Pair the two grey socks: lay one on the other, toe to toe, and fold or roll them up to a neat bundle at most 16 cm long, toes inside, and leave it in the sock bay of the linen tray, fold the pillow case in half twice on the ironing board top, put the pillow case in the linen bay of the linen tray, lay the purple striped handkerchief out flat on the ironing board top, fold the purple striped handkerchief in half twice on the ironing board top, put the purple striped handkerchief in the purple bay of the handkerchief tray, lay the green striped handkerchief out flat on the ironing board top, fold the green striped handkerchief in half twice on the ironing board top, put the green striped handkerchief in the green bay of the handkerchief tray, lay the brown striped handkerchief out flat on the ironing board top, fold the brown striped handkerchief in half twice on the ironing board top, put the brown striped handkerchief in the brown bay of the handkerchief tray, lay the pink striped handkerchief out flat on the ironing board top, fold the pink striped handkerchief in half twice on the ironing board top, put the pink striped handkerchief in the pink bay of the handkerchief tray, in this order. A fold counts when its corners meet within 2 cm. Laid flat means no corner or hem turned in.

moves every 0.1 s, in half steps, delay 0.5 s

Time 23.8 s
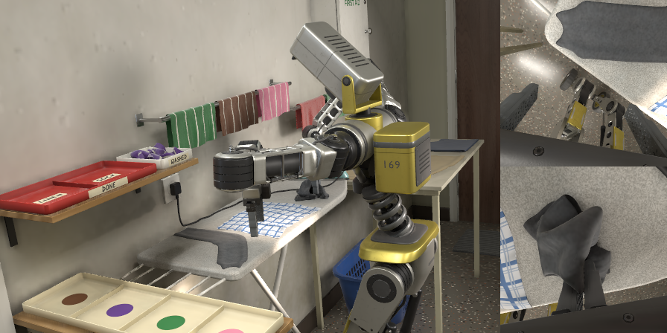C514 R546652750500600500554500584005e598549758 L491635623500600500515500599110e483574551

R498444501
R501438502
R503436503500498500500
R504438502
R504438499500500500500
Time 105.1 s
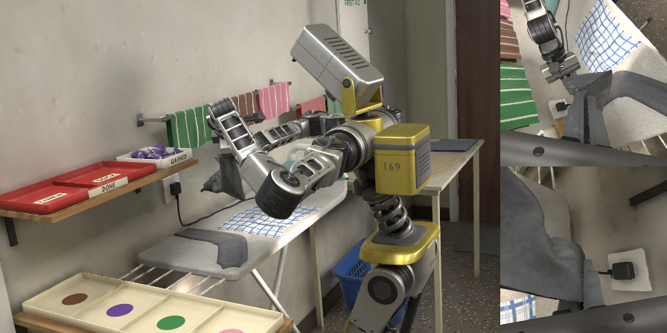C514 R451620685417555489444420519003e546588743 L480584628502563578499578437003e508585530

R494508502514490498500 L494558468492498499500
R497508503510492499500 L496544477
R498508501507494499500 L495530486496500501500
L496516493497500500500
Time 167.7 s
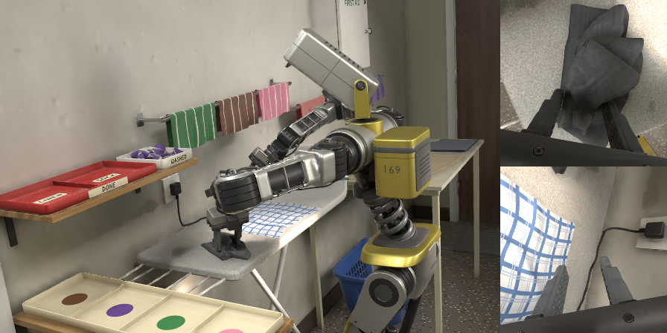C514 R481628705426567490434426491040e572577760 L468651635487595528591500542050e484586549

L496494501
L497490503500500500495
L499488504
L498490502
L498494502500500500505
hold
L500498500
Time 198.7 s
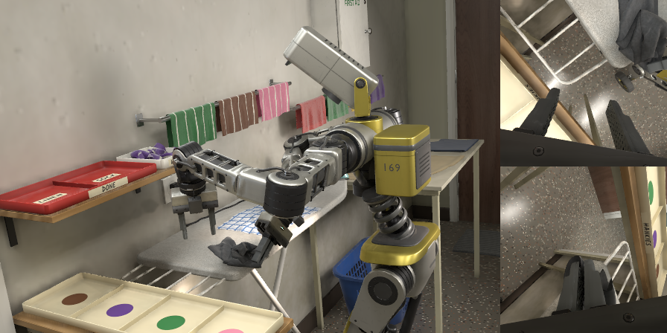C514 R488655610446564446455423454004e530601709 L455623588498598521599499514060e509584530

R497480507482524486500
R495480507480524486500
R494480508480522486500
R495482507482522486500
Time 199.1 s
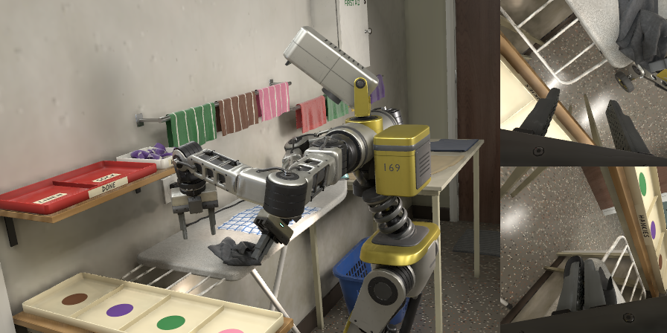C514 R487652611445563446444424468004e530603710 L455623588498598521599499514060e509584530

R495484507482524484500
R495482507480522484500
R494484510482522486500
R494486510482522486500
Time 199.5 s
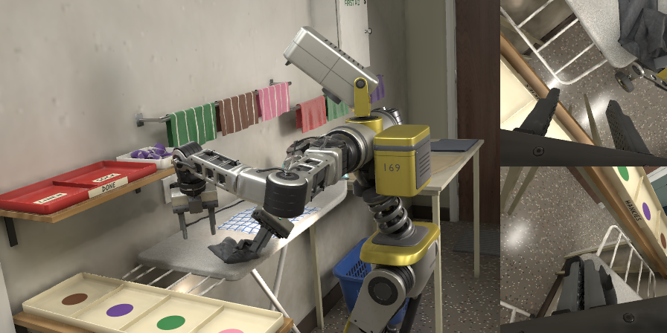C514 R486647612442562447432428489004e532607712 L455623588498598521599499514060e509584530

R494486508480522486500
R494486510480524486500
R494486510480524486500
R492488510480522486500
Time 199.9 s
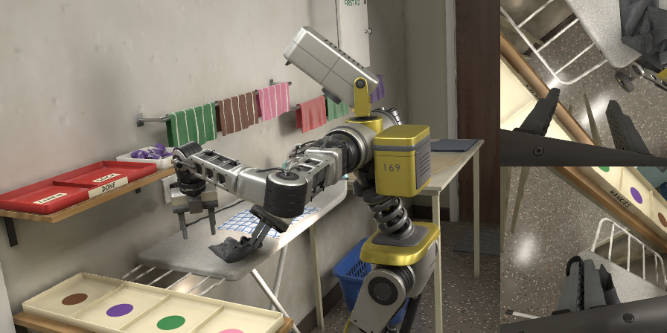C514 R485644614441562448424436511004e534612713 L455623588498598521599499514060e509584530

R490488512480522486500
R491488514480522486500
R491488516481522488500
R492488518479522488500
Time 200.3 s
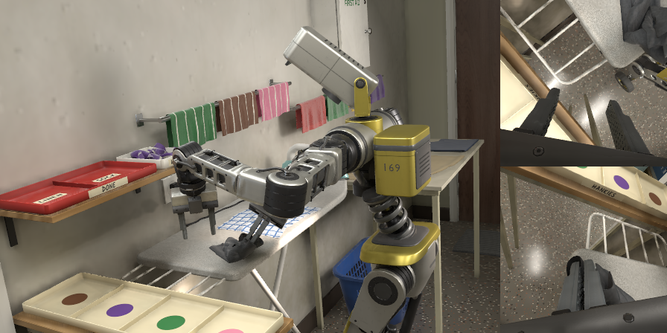C514 R484641616439561450421449534004e536616713 L455623588498598521599499514060e509584530

R492488520478524486500
R490490521480524486500
R490492519480522486500
R488494519478522486500
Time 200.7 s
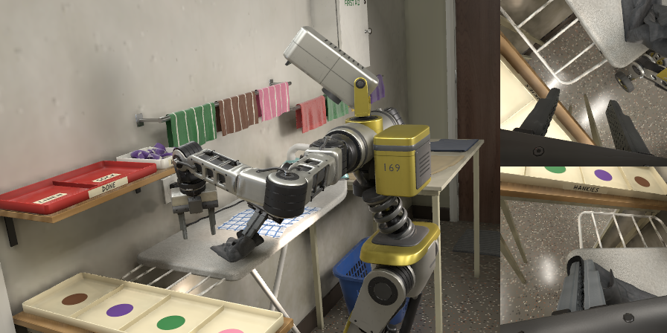C514 R482638619437560451424463553004e539621713 L455623588498598521599499514060e509584530

R488494521479522488500
R488496521481522488500
R490498519480522486500
R490498519478522486500
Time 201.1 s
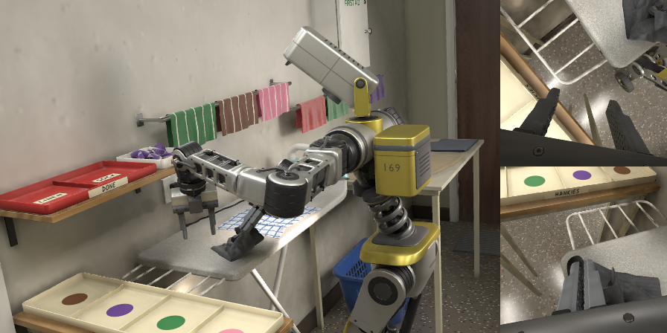C514 R480636624435559453432481571004e542625713 L455623588498598521599499514060e509584530

R490500519478522486500
R488504521478522486500
R487506523478522486500
R487506523478522486500
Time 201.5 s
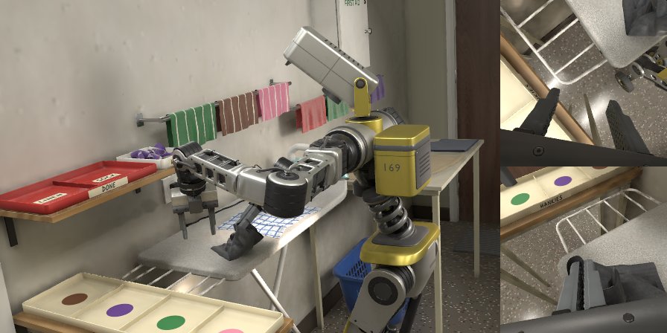C514 R477635628433559455444499583004e544629713 L455623588498598521599499514060e509584530

R487508523478522486500
R487508523479520488500
R487508523479520488500
R487508523478522486500
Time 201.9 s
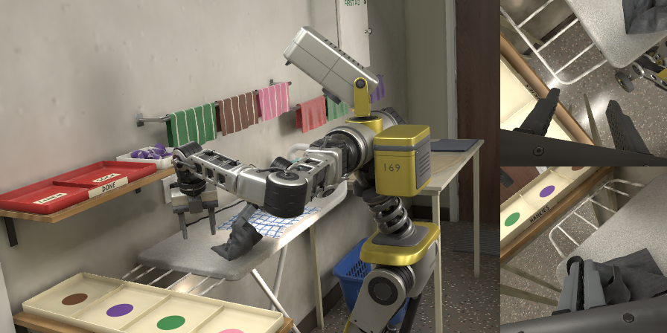C514 R475635633432558456459519589004e548633712 L455623588498598521599499514060e509584530

R488510521478522486500
R488510519478522486500
R489510517478522486500
R491510514478520486500
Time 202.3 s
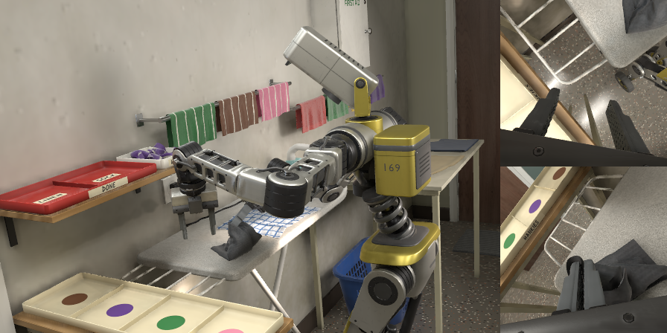C514 R472637638430558458476537590004e551637711 L455623588498598521599499514060e509584530

R489508515479520488500
R490510512479522488500
R492514512477522487500
R493516514477520487500
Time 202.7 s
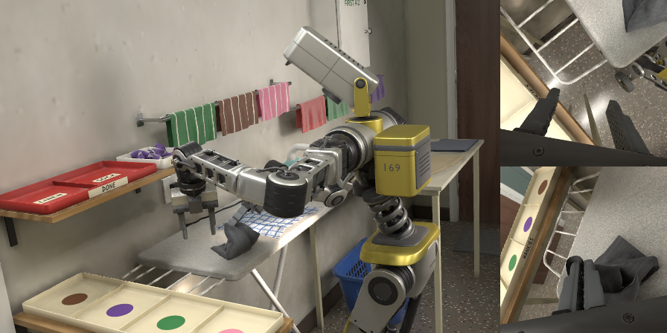C514 R469639643430559459496553585004e554641708 L455623588498598521599499514060e509584530

R493516516479520488500
R493516514479520488500
R494520510477520487500e514510489
R496520509477522487500e510506498
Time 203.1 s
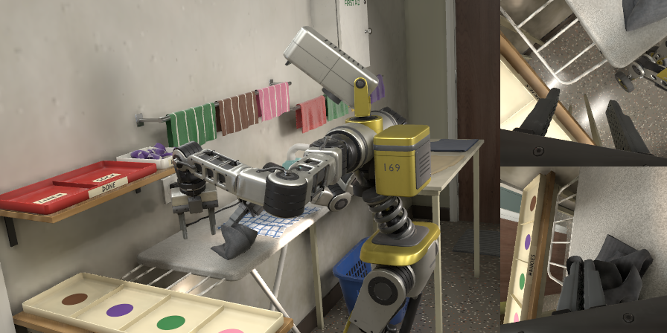C514 R467642646429559461514566573004e557644705 L455623588498598521599499514060e509584530

R496520509479520488500e507502505
R497516505484516491500 Le498506500
R500510502488510494500
hold
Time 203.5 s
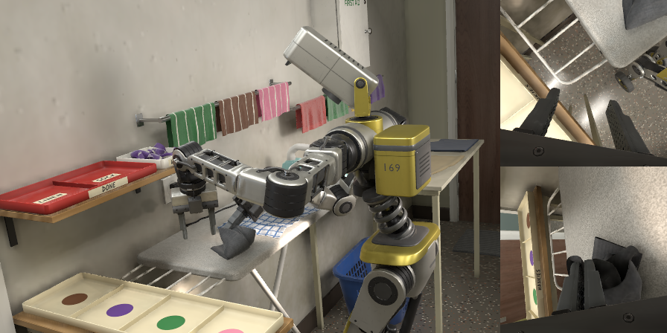C514 R466646648429559461531576558004e560647702 L455623588498598521599499514060e509584530

R500500500498502498500
Re500494502
hold
hold
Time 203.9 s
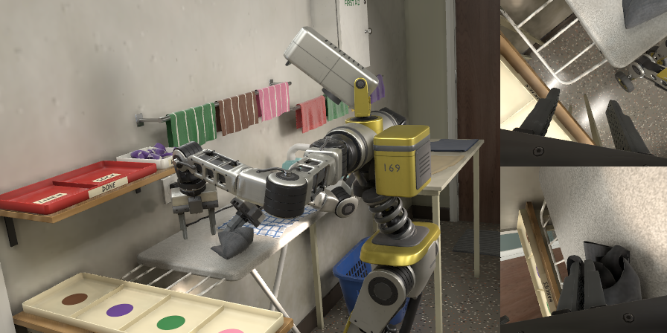C514 R465649650428559462543580543004e562648701 L455623588498598521599499514060e509585530

hold
R505504503
R510506508500500500515
R512506508500500500509
